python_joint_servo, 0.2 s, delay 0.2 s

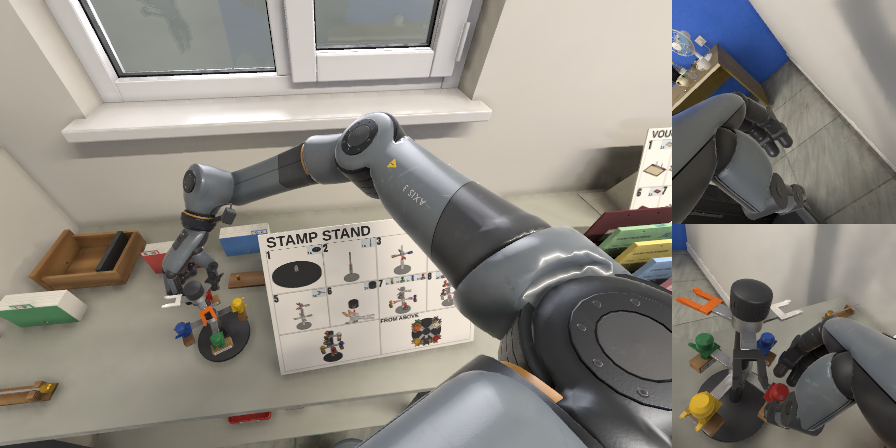R joints 88 28 -111 57 -20 64 102, 523 49 114, -32 -7 -95, -19 98 -1, 27, tips 17 25 124, 25 68 124, 6 68 124, -13 41 66. L joints 108 101 -116 100 -81 114 -14, 378 445 262, 0 0 -100, 91 -42 0, 42, tips 16 -18 123, 26 -76 124, 6 -76 124, -13 -40 67. Torso joints 621. Base. Camera 120 -40 627, 61 -35 -72, -49 -87 0
right.servo_j([1.532, 0.493, -1.944, 0.998, -0.344, 1.123, 1.774])
right.gripper.move(0.027)
right.move_thumb(0.017, 0.025, 0.124)
right.move_index(0.025, 0.068, 0.124)
right.move_middle(0.006, 0.068, 0.124)
right.move_ring(-0.013, 0.041, 0.066)
left.servo_j([1.891, 1.771, -2.029, 1.740, -1.418, 1.987, -0.240])
left.gripper.move(0.042)
left.move_thumb(0.016, -0.018, 0.123)
left.move_index(0.026, -0.076, 0.124)
left.move_middle(0.006, -0.076, 0.124)
left.move_ring(-0.013, -0.040, 0.067)
torso.move(0.621)
base.move(0.000, 0.000, 0.000)

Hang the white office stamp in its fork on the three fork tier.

right.servo_j([1.541, 0.500, -1.941, 1.006, -0.345, 1.128, 1.781])
left.move_index(0.026, -0.077, 0.124)
